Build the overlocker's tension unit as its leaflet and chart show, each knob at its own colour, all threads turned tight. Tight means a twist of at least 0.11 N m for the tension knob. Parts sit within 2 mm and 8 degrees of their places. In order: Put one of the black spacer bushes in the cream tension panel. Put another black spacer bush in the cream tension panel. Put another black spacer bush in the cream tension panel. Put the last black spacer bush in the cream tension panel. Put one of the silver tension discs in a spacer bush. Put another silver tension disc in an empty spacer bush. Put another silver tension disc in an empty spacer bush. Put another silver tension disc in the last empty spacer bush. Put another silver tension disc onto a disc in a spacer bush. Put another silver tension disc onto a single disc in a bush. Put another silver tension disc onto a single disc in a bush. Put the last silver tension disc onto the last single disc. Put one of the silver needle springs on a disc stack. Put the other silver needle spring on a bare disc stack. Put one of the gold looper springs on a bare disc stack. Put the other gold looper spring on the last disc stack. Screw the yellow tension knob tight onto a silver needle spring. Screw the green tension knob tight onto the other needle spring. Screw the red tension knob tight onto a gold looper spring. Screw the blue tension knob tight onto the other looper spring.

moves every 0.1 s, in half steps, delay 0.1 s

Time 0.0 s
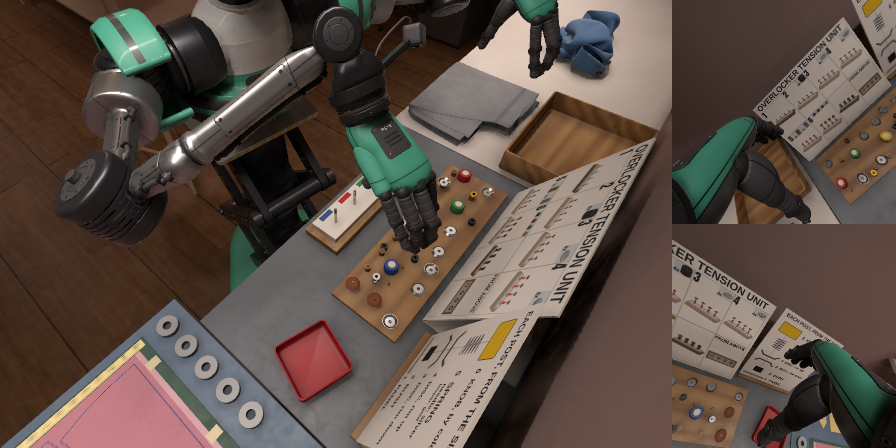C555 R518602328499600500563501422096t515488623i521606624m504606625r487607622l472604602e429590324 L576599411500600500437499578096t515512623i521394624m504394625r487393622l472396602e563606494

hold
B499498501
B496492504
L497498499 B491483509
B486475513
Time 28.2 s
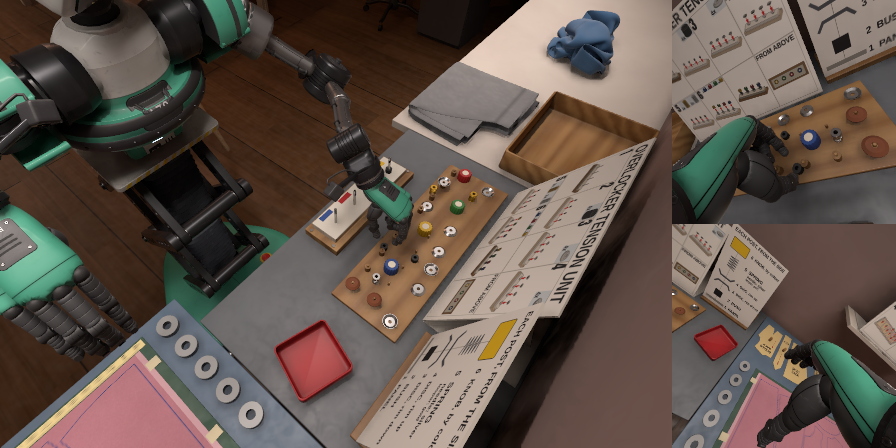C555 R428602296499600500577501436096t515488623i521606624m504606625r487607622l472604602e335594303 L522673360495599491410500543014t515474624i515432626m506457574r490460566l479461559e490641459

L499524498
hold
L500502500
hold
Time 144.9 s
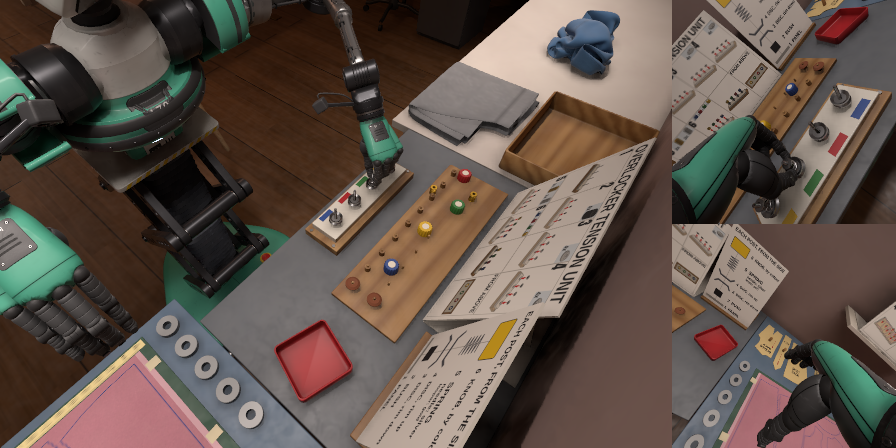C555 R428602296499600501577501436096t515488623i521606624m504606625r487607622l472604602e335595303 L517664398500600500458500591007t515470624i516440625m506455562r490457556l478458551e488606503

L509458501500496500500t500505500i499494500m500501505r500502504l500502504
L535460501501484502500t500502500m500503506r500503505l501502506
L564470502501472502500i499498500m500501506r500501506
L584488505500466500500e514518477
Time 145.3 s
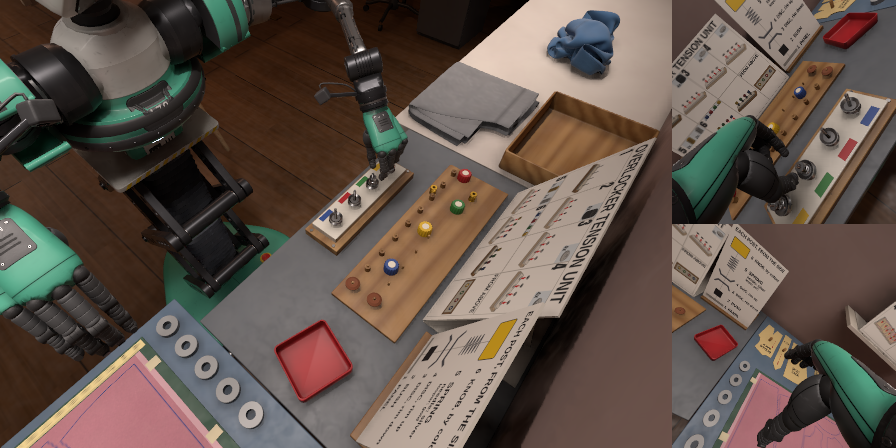C555 R428602296499600500577501436096t515488623i521606624m504606625r487607622l472604602e335595303 L523657399500600500451500587013t515474624i515433626m507457568r490460560l479461555e489606501

L592504504500464500500m500499504r500500504l500500502e517522472
L592514504500464500500m500499503r500500502
L590516503499464498500m500500502r500500502l500500502
L577516503501468497500m500500502
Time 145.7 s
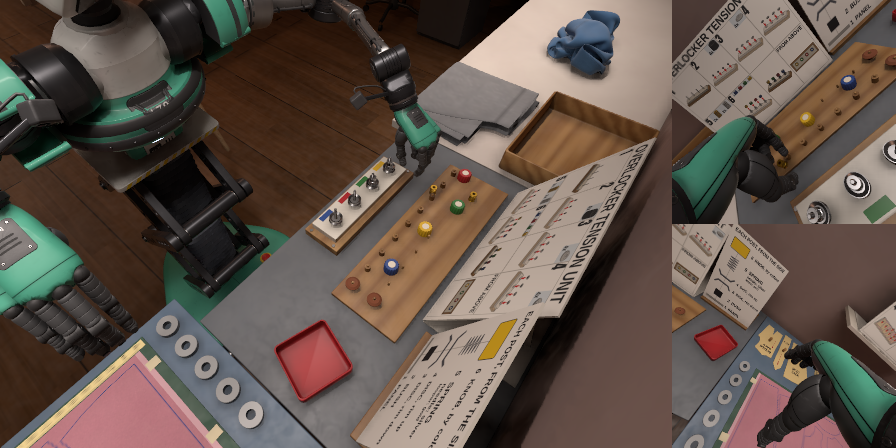C555 R428602296499600500577501436096t515488623i521606624m504606625r487607622l472604602e335595303 L542658399499600500430499571014t515473624i515432626m507456572r490460565l478461558e493612495

L562514503501474497500
L542508502499484498500
L524504501499490498500
L509502501
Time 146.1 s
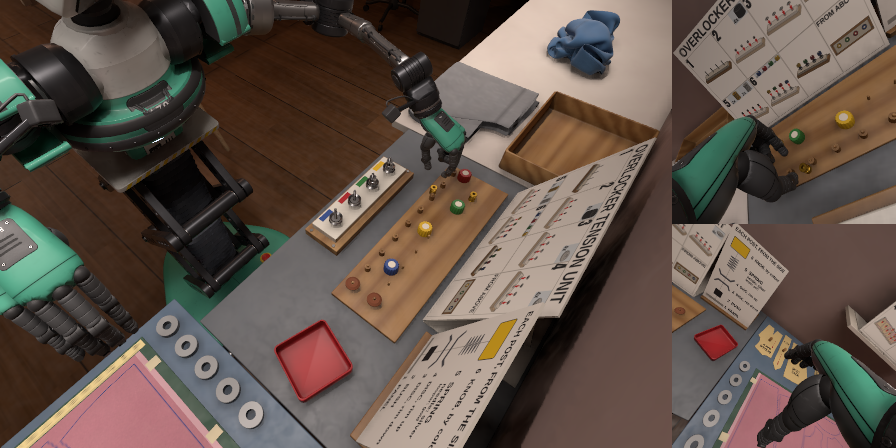C555 R428602296499600500577501436096t515488623i521606624m504606625r487607622l472604602e335595303 L554660400500600500419500559014t515473624i515432626m507457574r490459566l479461559e494616490

hold
hold
hold
L499526498
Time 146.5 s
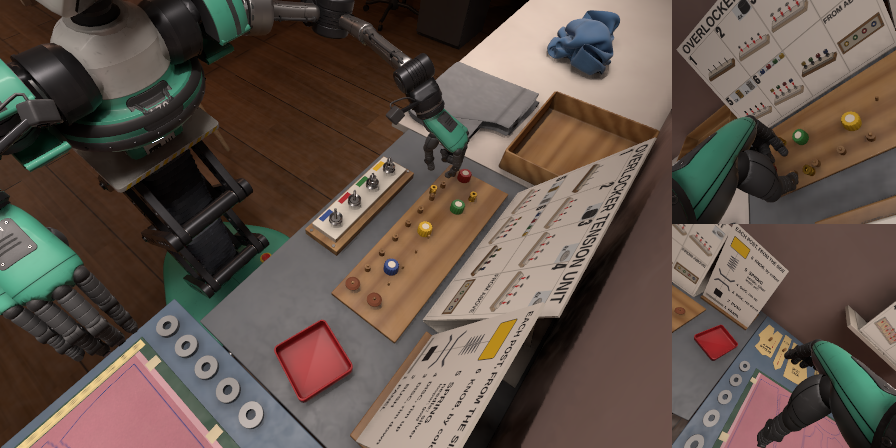C555 R428602296499600500577501436096t515488623i521606624m504606625r487607622l472604602e335595303 L554660400500600500418500558014t515473624i515432626m507457574r490459566l479461559e494616490

L496550495
L496560495
L497554497
L497540499500500500500
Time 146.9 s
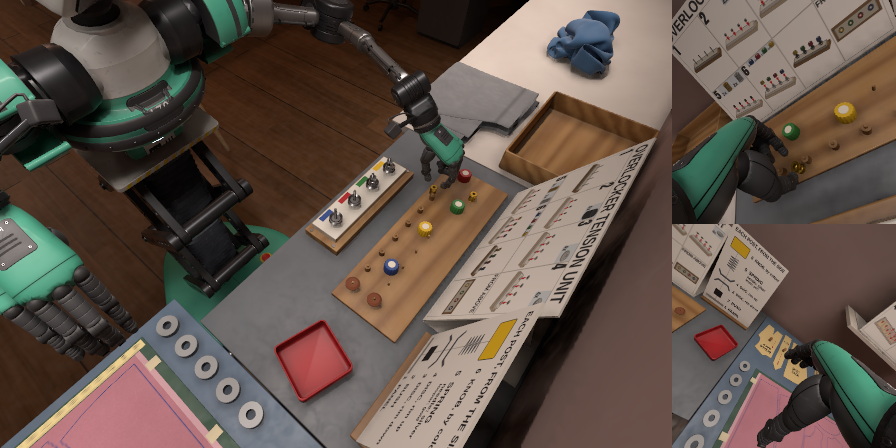C555 R428602296499600501577501436096t515488623i521606624m504606625r487607622l472604602e335595303 L554673399500600500418500558014t515473624i515432626m507457574r490459566l479461559e494619489

L500522500
L500508500
hold
hold
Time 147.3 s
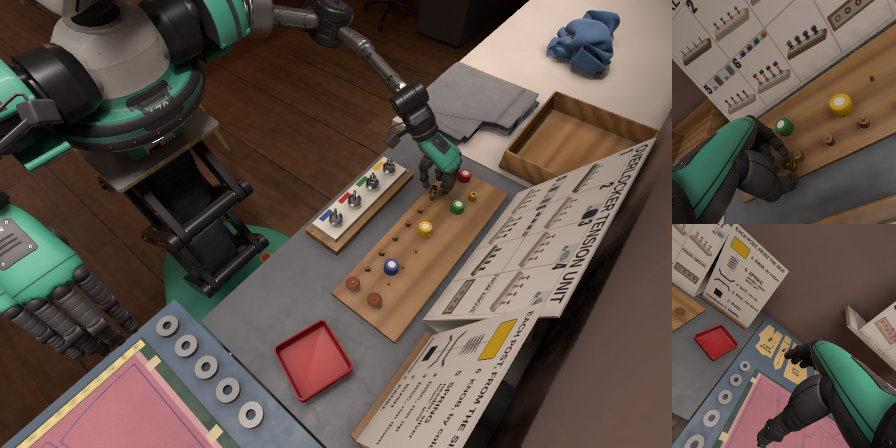C555 R428602296499600500577501436096t515488623i521606624m504606625r487607622l472604602e335595303 L554675399500600500418500558014t515473624i515432626m507457574r490459566l479461559e493620488

Lt500497500i500503500
Lt500495500i500505500
Lt500495500i500506500
Lt500496500i501506500
Lt500496500i501506500
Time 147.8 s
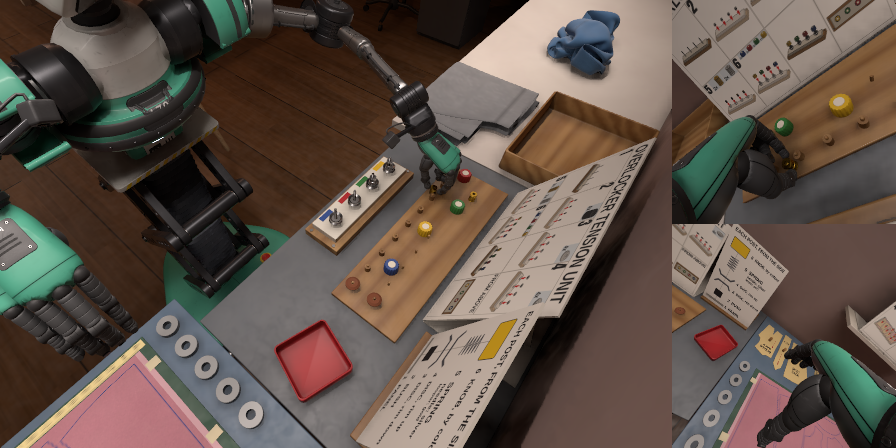C555 R428602296499600500577501436096t515488623i521606624m504606625r487607622l472604602e335595303 L554675399500600500418500558006t515468624i515438626m507457574r490459566l479461559e493620488

Lt500496500i501506500
Lt500497499i500504499
Lt501493497i501507497m500500498r500500498l500500499
Lt501490496i502510496m500500497r500500497l501500497
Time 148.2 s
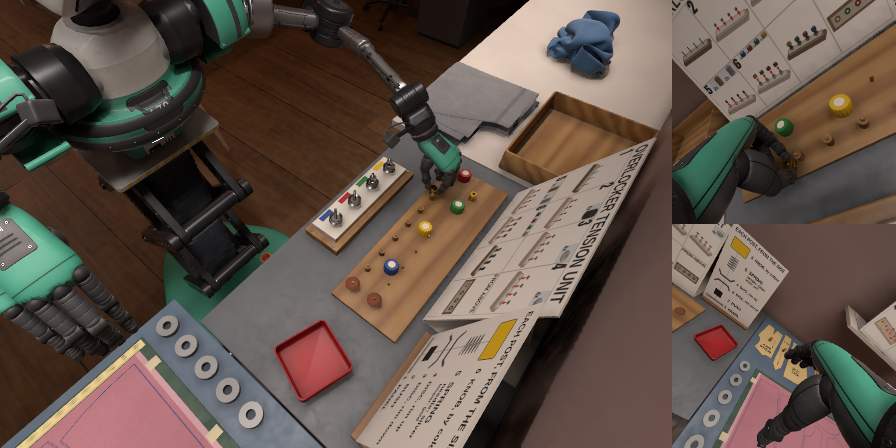C555 R428602296499600500577501436096t515488623i521606624m504606625r487607622l472604602e335595303 L554675399500600500418500558004t515467624i516441626m507457574r490459565l478461559e493620488

Lm500500497
Lt500490498m500500497r500500497l501499497
Lm500500497r500500497
Lm500500497l500500498
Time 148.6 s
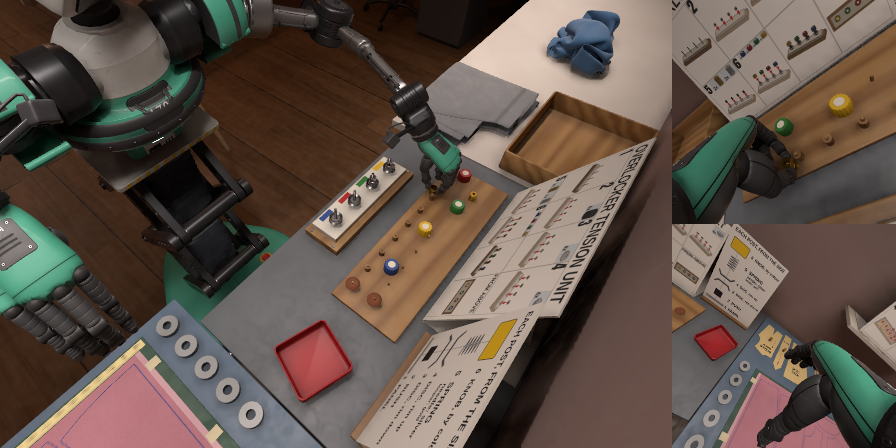C555 R428602296499600500577501436096t515488623i521606624m504606625r487607622l472604602e335595303 L554675399500600500418500558003t515466624i516441625m507456569r490459561l479460555e493620488

L500496500t501490497m500500497r500500497l500500498
L499480498
L495460498i501510497m500500497r500499497l500499498
L474442493
